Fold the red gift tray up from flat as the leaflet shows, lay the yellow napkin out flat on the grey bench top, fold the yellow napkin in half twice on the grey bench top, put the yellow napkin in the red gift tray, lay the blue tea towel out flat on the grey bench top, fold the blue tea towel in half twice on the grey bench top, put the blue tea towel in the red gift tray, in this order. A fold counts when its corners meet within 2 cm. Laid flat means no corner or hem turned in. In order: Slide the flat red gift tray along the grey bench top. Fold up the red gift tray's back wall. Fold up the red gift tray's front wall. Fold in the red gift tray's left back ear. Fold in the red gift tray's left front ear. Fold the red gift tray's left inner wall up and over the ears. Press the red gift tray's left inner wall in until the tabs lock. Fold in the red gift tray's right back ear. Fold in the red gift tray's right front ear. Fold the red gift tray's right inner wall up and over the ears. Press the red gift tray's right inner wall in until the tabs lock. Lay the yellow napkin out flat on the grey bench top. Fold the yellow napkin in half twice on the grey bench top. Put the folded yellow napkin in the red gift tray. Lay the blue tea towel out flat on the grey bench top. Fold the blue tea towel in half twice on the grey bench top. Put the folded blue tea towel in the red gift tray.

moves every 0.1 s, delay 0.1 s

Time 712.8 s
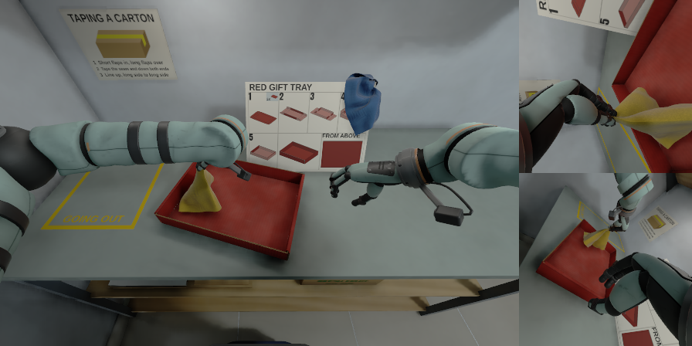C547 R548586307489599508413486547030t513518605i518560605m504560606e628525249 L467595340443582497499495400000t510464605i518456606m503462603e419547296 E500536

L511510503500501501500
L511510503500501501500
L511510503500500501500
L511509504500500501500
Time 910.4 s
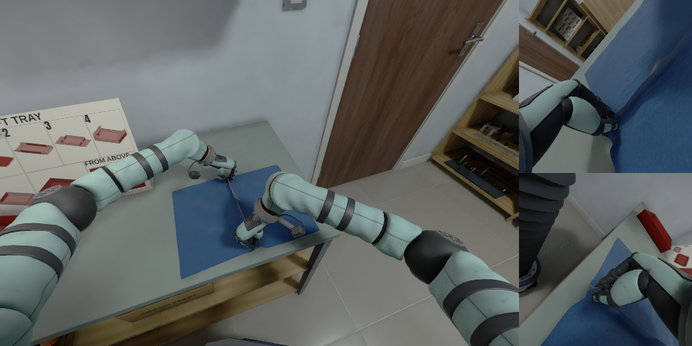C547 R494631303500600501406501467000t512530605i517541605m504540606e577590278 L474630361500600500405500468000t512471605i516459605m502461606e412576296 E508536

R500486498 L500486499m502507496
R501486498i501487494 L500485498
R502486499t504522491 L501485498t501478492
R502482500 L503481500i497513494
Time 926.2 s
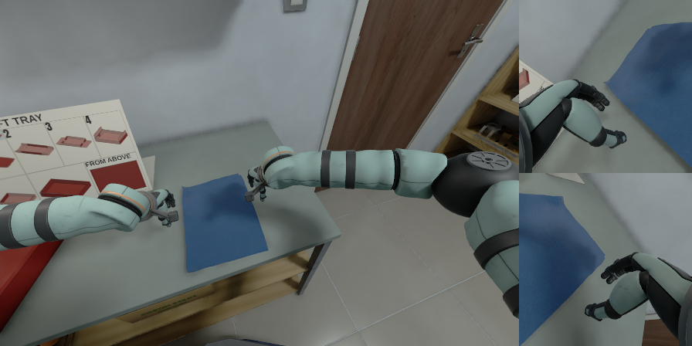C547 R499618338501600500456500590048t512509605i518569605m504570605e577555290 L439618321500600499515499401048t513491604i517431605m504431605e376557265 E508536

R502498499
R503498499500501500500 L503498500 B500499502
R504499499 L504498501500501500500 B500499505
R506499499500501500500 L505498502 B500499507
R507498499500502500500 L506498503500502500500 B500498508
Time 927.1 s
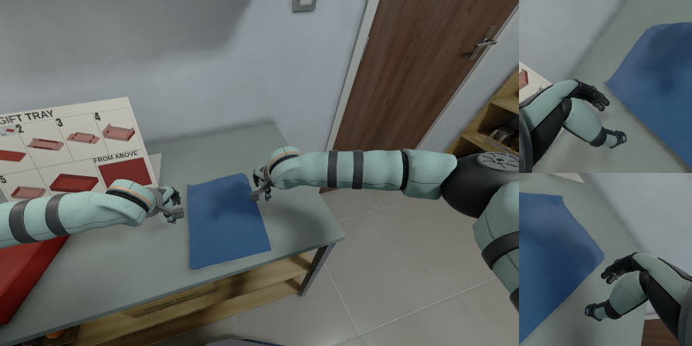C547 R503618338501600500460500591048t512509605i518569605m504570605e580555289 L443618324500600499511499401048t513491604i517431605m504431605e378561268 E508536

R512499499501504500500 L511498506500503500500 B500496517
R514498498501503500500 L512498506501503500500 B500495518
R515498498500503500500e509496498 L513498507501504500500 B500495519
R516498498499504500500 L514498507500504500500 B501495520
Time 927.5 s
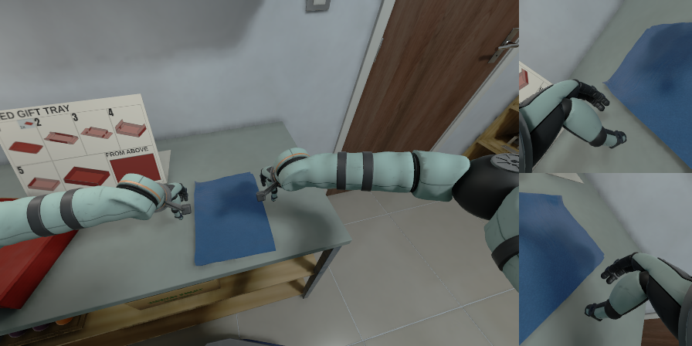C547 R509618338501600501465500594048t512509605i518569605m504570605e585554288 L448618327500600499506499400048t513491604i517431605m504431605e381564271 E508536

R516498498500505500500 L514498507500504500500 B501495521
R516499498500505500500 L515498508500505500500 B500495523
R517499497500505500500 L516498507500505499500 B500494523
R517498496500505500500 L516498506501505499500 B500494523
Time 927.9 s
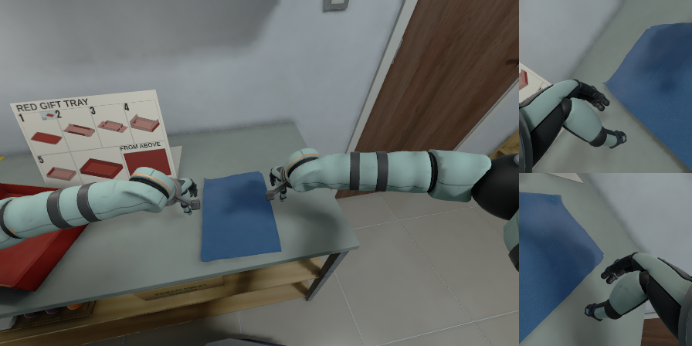C547 R516618337501600500471500596048t512509605i518569605m504570605e589553286 L454618331500600498499498400048t513491604i517431605m504431605e385567275 E508536

R518498496500505500500 L516498507501505500500 B500494524
R517499496500504499500 L517498507500505500500 B500494524
R517499496500504499500 L517499507500505500500 B500494523
R517499495500505500500 L516498506501505500500 B500494523
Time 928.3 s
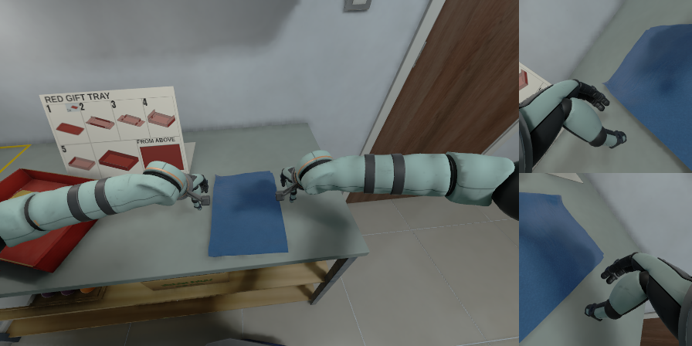C547 R523617336501600501478500598048t512509605i518569605m504570605e594552284 L461618334500600498491498400048t513491604i517431605m504431605e389571280 E508536

R517498495500505500500 L516498505501504500500 B501494523
R517498495500505500500 L517498505500504500500 B501495523
R516499495499505500500 L516499505500504500500 B500495522
R515499495500504500500 L514499504500505500500 B500495521
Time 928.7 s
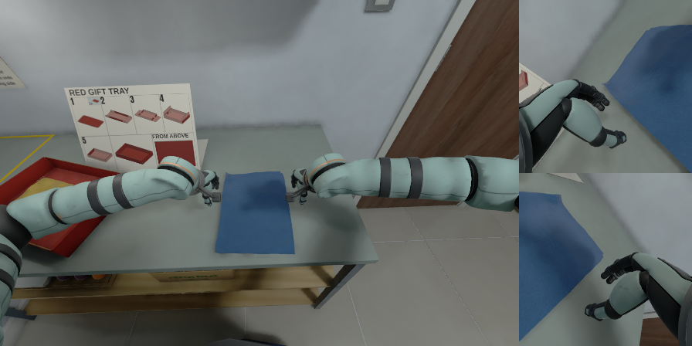C547 R529617335501600501485500599048t512509605i518569605m504570605e599552281 L467618337500600499485498401048t513491604i517431605m504431605e393572284 E508536

R514498494500504500500 L514498504501504500500 B500495521
R513498495500504500500 L514498503501504500500 B500495520
R512499495500504500500e506496497 L513498503500504500500 B500495518
R512499496500503500500 L513498503500503500500 B500496516
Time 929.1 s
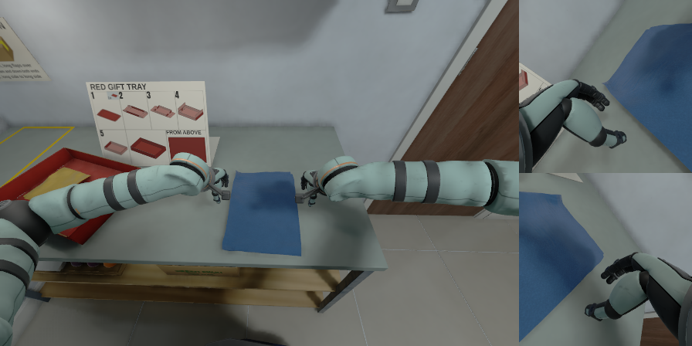C547 R536617333501600500492500600048t512509605i518569605m504570605e604551279 L474618339499600499478499402048t513491604i517431605m504431605e399574288 E508536

R511498496500503500500 L512499502500503500500 B500496515
R509498495500503500500 L510498501500503499500 B500497514
R508499495 L508498501500502499500 B500497512
R506499496500502499500 L507498501500502500500 B500497510
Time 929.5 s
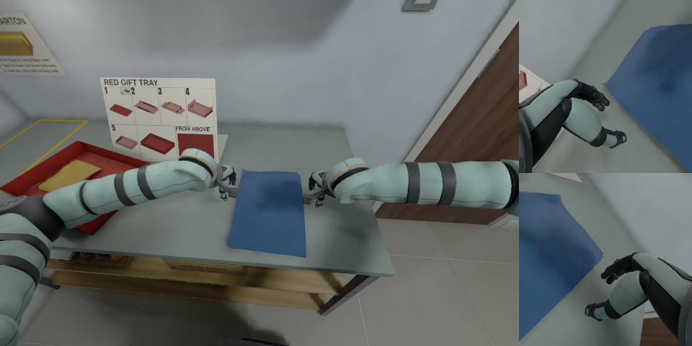C547 R540617331500600500496500600048t512509605i518569605m504570605e606549276 L479617340500600499474498403048t513491604i517431605m504431605e402575290 E508536

R505499497 L506499500500502500500 B500498509
R504498498500501500500 L505499500 B500499507
R503498498500501500500 L503498500501501500500 B501499505
L502498499
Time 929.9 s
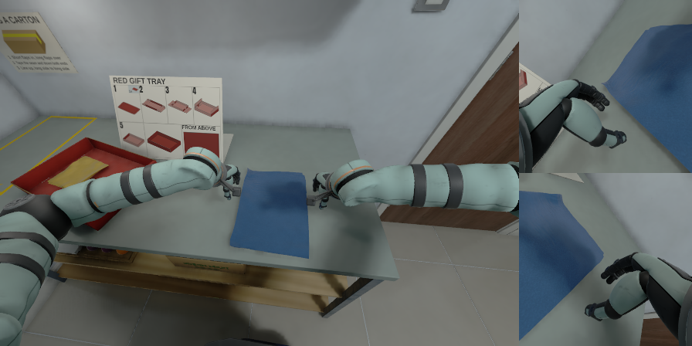C547 R542617330501600500498500600048t512509605i518569605m504570605e607549275 L481617340500600498472498404048t513491604i517431605m504431605e403575291 E508536

R501499499
hold
hold
hold
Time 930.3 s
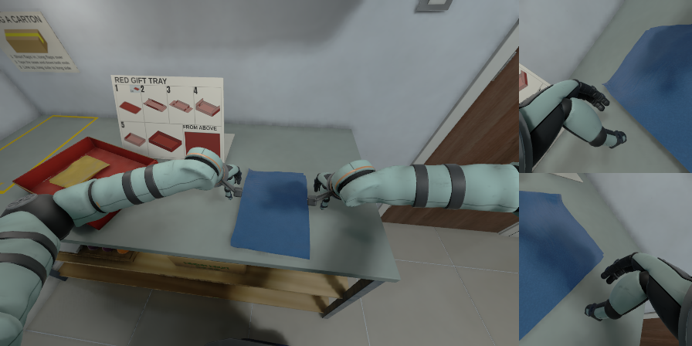C547 R543617330501600500499500600048t512509605i518569605m504570605e608549275 L482617340499600499471499404048t513491604i517431605m504431605e404576291 E508536

hold
R497501499 L503501498
R493504500500501500500 L506503498500499500500
R489506501500502500500 L508506497500498500500
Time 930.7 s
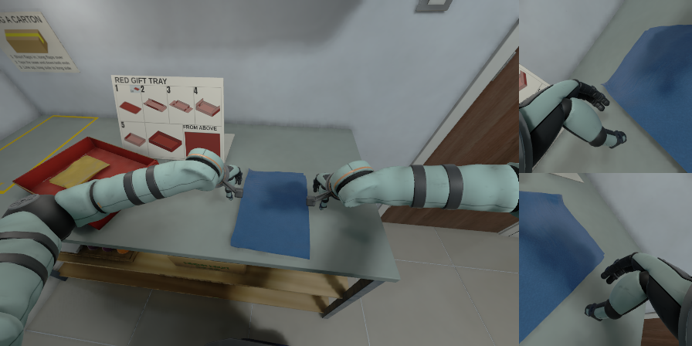C547 R542618330501600500499500600048t512509605i518569605m504570605e607549275 L483618340499600499471499404048t513491604i517431605m504431605e404576291 E508536

R485508501500503500500 L510508497501497500500
R484509501 L511509496501497500500
R484509501500502500500 L511509496500498500500
R485509501500503500500 L510510496500498500500
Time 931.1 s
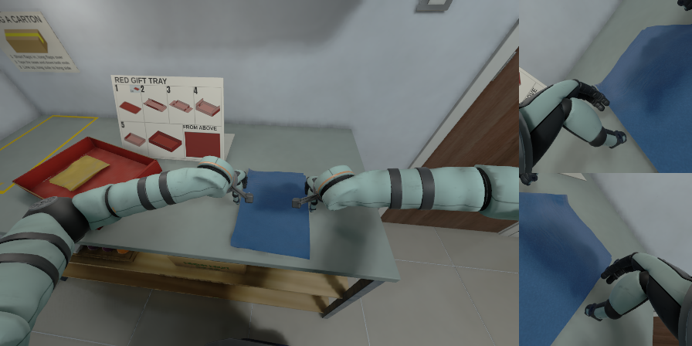C547 R535622331501600500503500600048t512509605i518569605m504570605e600554280 L488622339499600499475499403048t513491604i517431605m504431605e410580292 E508536

R487510501500503500500 L509511496501497500500
R490512501 L507511497
R492513500 L504511498
R496510499 L502510499500500500500
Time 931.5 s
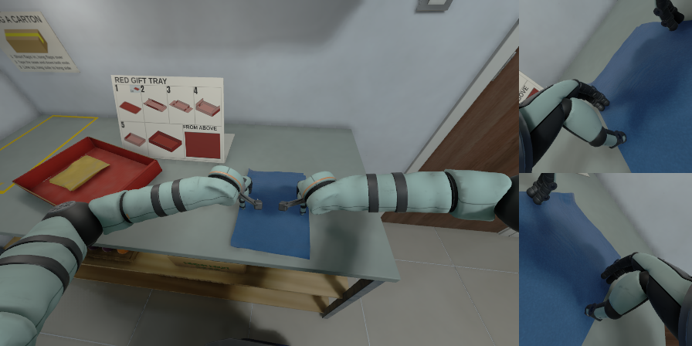C547 R530628332502600499506501600048t512509605i518569605m504570605e595559282 L491628338499600500478500402048t513491604i517431605m504431605e413584292 E508536

R500507499 L500508499
R501504499
hold
hold
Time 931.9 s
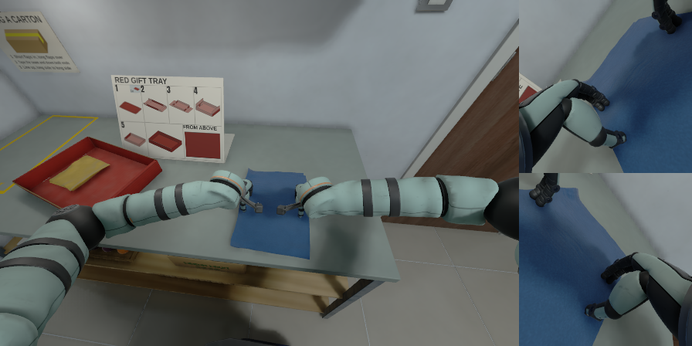C547 R530631332501600500506500600048t512509605i518569605m503570605e594560282 L491630338499600500478500402048t513491604i517431605m504431605e413586292 E508536

hold
Rm499499500
L500499499
R499499499 L499500499
hold
L500499499t500499500
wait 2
Rm501500500 Lm499500501
hold
R500500499 L500500499
R500501499 L500501499
hold
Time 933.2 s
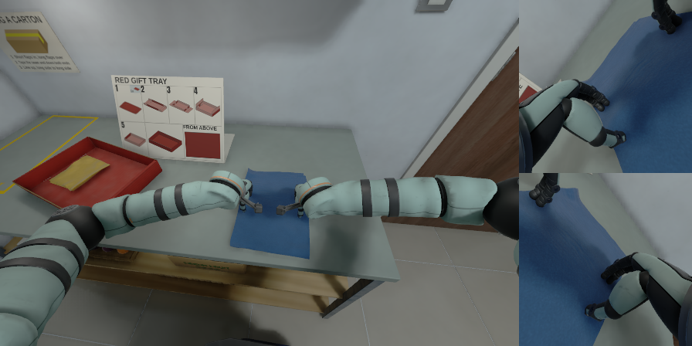C547 R530631332501600500506500600048t512509605i518569605m504569605e594561283 L490631338499600500478500402047t513491604i517431605m503431605e413586292 E508536

R500501499 L500502499t500500501
hold
R500502499t501500500
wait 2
Lm501500500
Lt501501500
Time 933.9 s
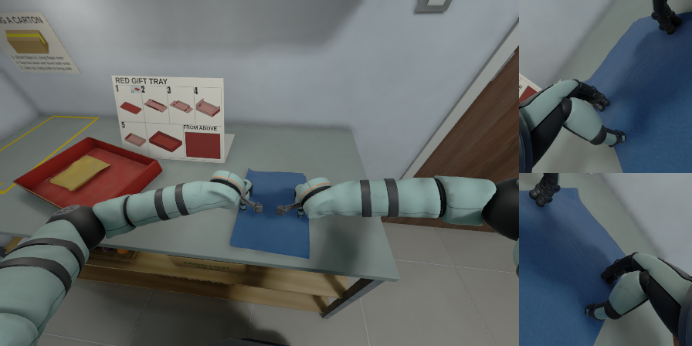C547 R530631333502600500506500600048t512509604i518569605m504569605e594561283 L491631339499600500478500402047t512490605i517431605m504431605e413586292 E508536

hold
Lt501501499
Rt501505500i500495500m500495501 Lt500497500i500505501m500505500
Rt500505500m500495500 L500501499499500500500t500496500
Ri500495500 L500501499t500495500
Rt500505500i500495500m500495500 L500502499499500500500i500505500m500505500
R500501499i500494500m500495500 L500502499t500495500i501506500m500505500
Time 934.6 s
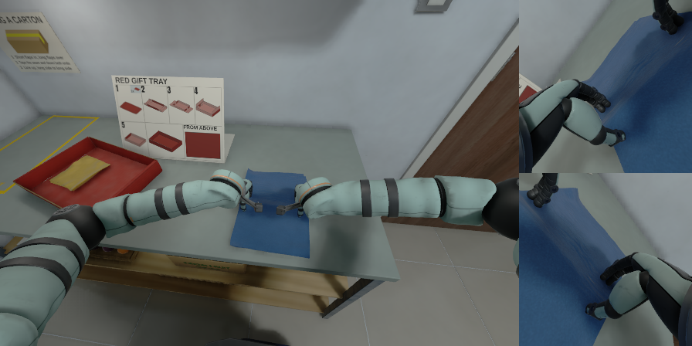C547 R530631332501600500506500600042t512511605i518566606m504566605e594561283 L491631339499600499478499402041t513488605i517434606m504434605e413586292 E508536

Lm500505500
R500502499t500505500i500494500m500495500 Lt500495500i500506500m500505500
Ri500494500 Lt500495500i500507500m500505500
Rt501505500i500493500m500496501 Lt500495500m500505500
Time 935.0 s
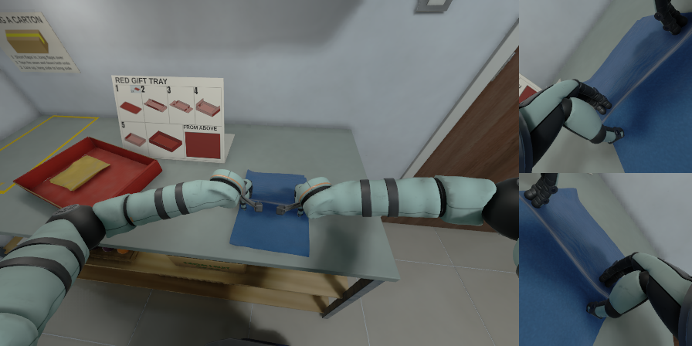C547 R530631332501600500506500600036t512513605i518562606m504562605e594561283 L491631339499600499478499402033t513484605i518438606m504439605e413586292 E508536

Rt501506500i500493500m500496501 Lt500494500i500507500m500505500
Rt501506500i500492499m500495500 Lt500494500i500507500m500505500
Rt500506500i500492499m500494500 Lt500494500i500508500m500505500
Rt500506500i500492499m500495500 Lt500494499i500508499m500505500
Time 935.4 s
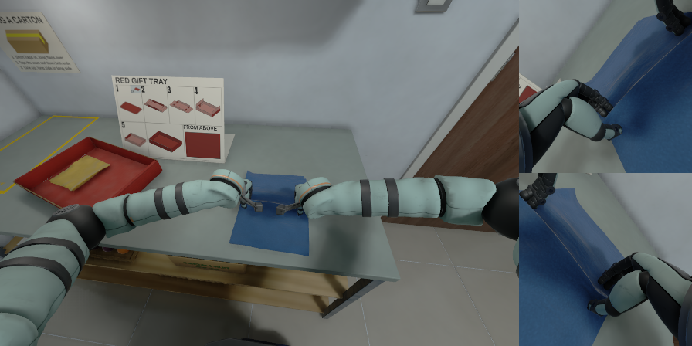C547 R530631333501600500506500600026t512517605i518555606m504555605e594561283 L491631339500600499478499402021t513479605i518445606m504446605e413586292 E508536

Rt500507500i500494500m500495500 L500502499t500493499i500509499m500505500
R501501500t500508500i500495500m500495500 Li500508499m500505500
Rt501503499i500495500m500495500 Lt500495500i500507500m500505500
R501502499i500494500m500495500 Lt500496500i500507500m500505500
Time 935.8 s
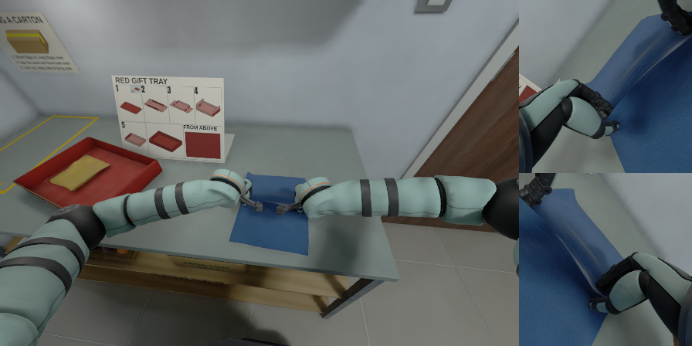C547 R530631332501600499505501600016t512520605i518547606m504550606e594561283 L491631339499600499478499402008t513473604i518453606m504451606e413586292 E508536

Ri500494499m500494500 Lt500496500i500507499m500506500
Ri500493499m500495500 Lt500494500i500508498m500506500
Rm500495500 Lt500495500m500504500
R500502499500501500500t500504500i500499500m500499500 Lt500493498i499506498m500503499
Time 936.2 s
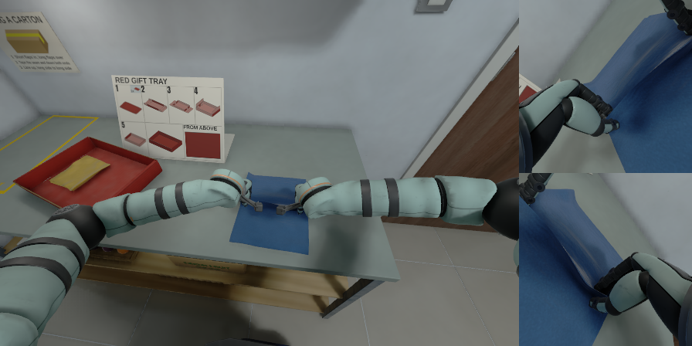C547 R530631332501600500506500600010t512520604i518541605m504545605e594561283 L491630339499600499478499402003t513472606i518457606m504456606e413585292 E508536

Rt501509499i500498499m500498499 Lt501487496i498509496m500505497
Rt501514497i499496498m500497498 L499503499t501484495i498511496m500505497
Ri499495498
hold
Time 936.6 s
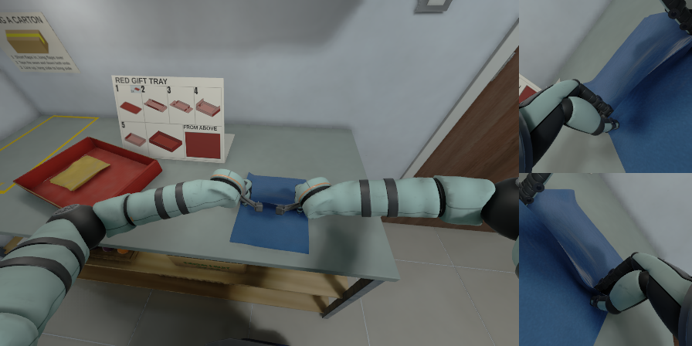C547 R529631332501600500506500600003t512525604i517538604m504543605e594561283 L491631339499600498478498402001t512471605i518458606m504457606e413585292 E508536

hold
Rt501510498i500495498m500497499
hold
Rt502515495i499492496m500495498 L500502499t502481493i498514494m500507497
Rt502519494i498489495m500493498 Lt502478491i498516492m500508496
R501501500t502520493m500493497 Lt502477491
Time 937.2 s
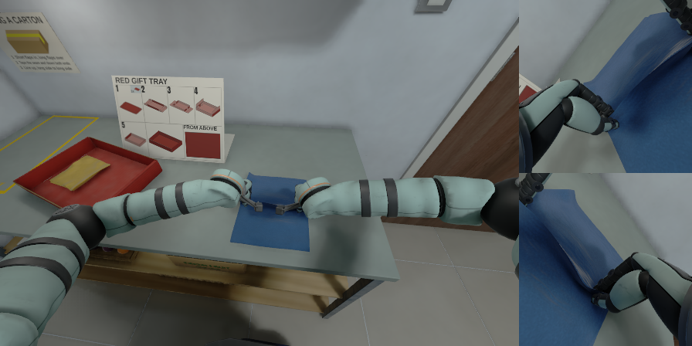C547 R529631332501600500506500600001t513526604i519537604m503542605e594561283 L491631339499600498478498402000t512471605i518459605m503458606e413586292 E508536

L500501499
R501499499i497489494m501493497 L499499500
R501496499 L499497500
R501494499t502520493 L500494499
R500493499 L500492498
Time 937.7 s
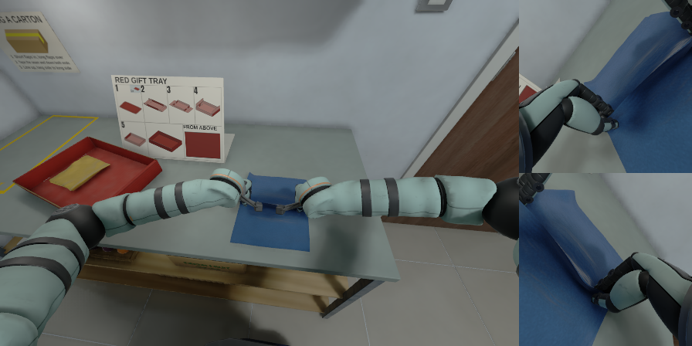C547 R530631332501600499506500600000t512526604i518537604m503541605e594561283 L490630338499600498478498402000t512470605i518458605m502458605e413585292 E508536

R500490499 L500490498
R500486499t502520493 L499487499
R500485499 L499485499
R500484499 L500484498
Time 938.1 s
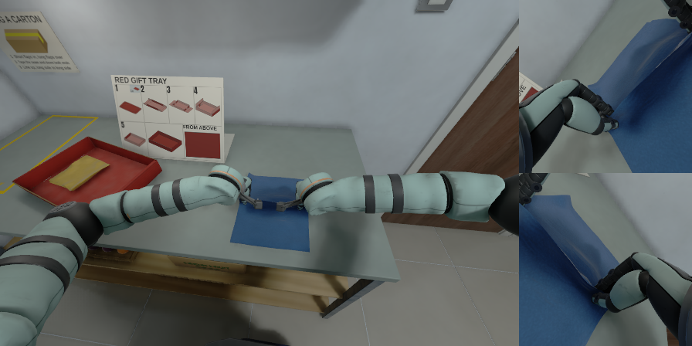C547 R530626332501600500506500600000t512527604i518538604m503541605e595557283 L490626338499600498478498402000t512470605i518458605m502458605e412583293 E508536

R501485500 L500484498
R501485500 L500485498
R500488499 L500488499
R500494499
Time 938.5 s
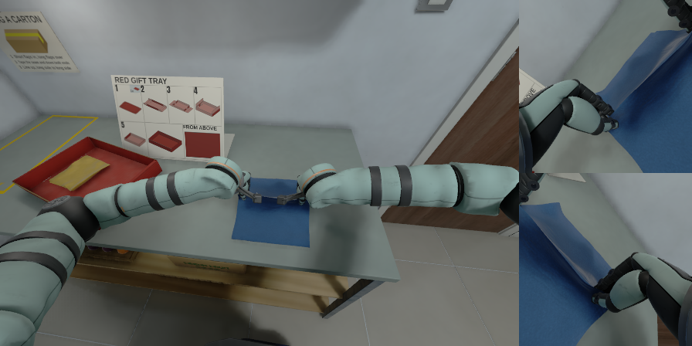C547 R530620332501600500506500600000t512527604i518538604m503541605e596554282 L490620338499600498478498402000t512470605i518458605m502458605e412580294 E508536

L500498499
hold
hold
hold
R500490498 L499490497
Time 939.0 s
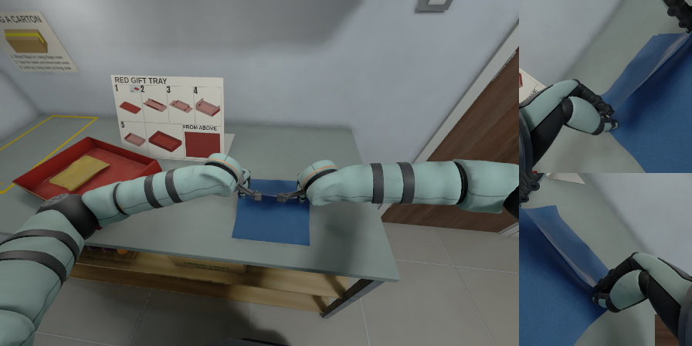C547 R530619332501600500506500600000t512527604i518538604m503541605e596554282 L490619338499600498478498402000t512470605i518458605m502458605e412580294 E508536

R501481497 L499481496
R501478497 L499478496
R500479496 L500478496
R500479496 L500478497
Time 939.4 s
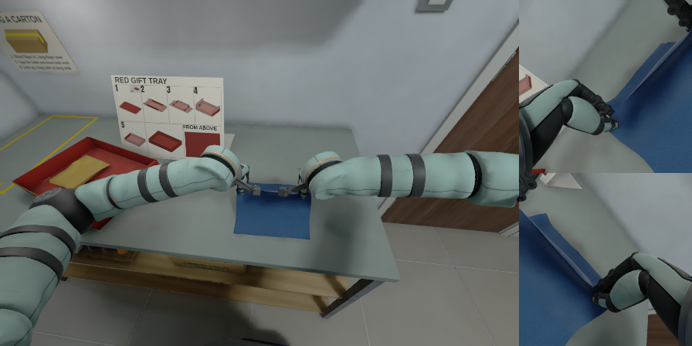C547 R530612331501600500506500600000t512527604i518538604m503541605e597550282 L490612337499600498478498402000t512470605i518458605m502458605e411577295 E508536

R500479495e502485499 L499478496501500500500
R500480491 L498480492
R499480486t502520493 L499480487
R498479483 L499478485
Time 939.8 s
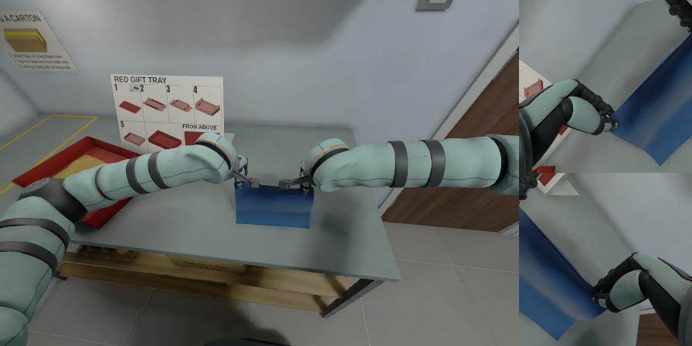C547 R530602327501600500506500600000t512527604i518538604m503541605e598541281 L489602333500600499478499402000t512470605i518458605m502458605e410570297 E508536

R498480483m501493496 L499479484
R498486482 L498485482
R497492481 L498492482
R497495481 L498495482
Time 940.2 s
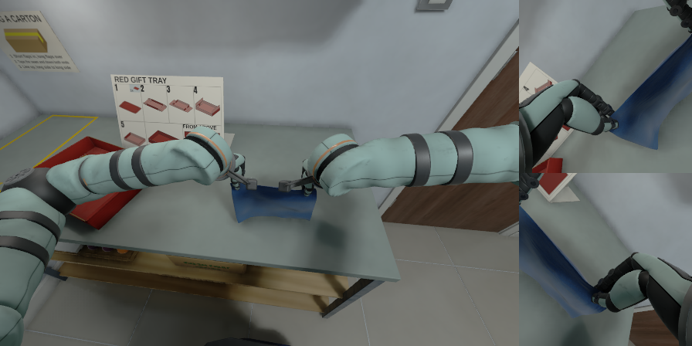C547 R529597321501600500506500600000t513527604i518538604m505541605e599537280 L488596327500600500478500402000t512470605i518458605m502458605e409565297 E508536

R497496481 L498496481
R497496480 L498496480
R497495481 L498495480
R498497484 L498496482
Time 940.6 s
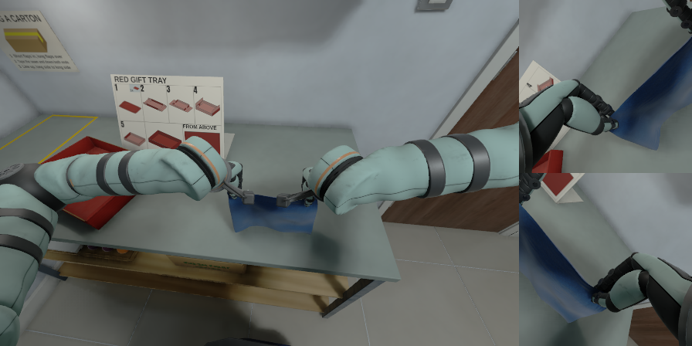C547 R527595312501600500506500600000t513527604i518538604m505541605e598533279 L487594318500600500478499402000t512470605i518458605m502458605e407562297 E508536

R498499487 L498497487
R499499492 L499498493
L500499497
hold
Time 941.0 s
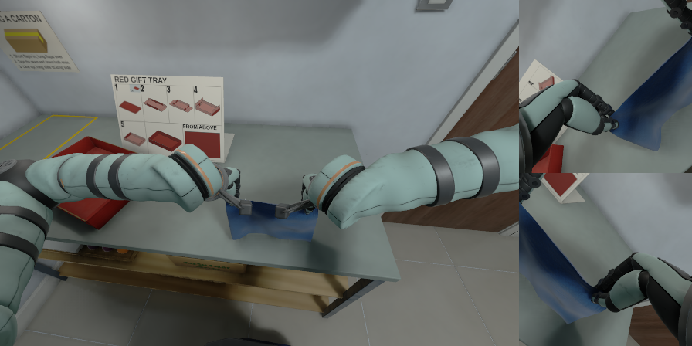C547 R527595309501600500506500600000t513527604i518538604m505541605e598532280 L487594314499600499478499402000t512470605i518458605m502458605e407560297 E508536

hold
hold
hold
hold
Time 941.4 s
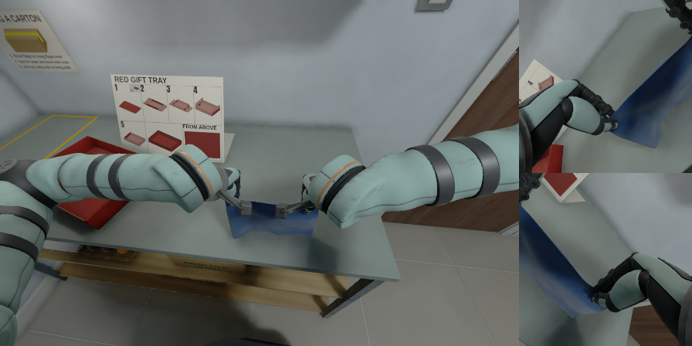C547 R527595309501600500506500600000t513527604i518538604m505541605e598532280 L487594314499600499478499402000t512470605i518458605m502458605e407560297 E508536

hold
hold
hold
hold
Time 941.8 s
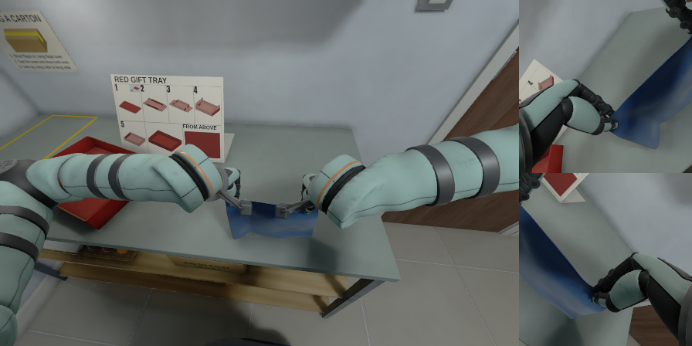C547 R527595309501600500506500600000t513527604i518538604m505541605e598532280 L487594314499600499478499402000t512470605i518458605m502458605e407560297 E508536

hold
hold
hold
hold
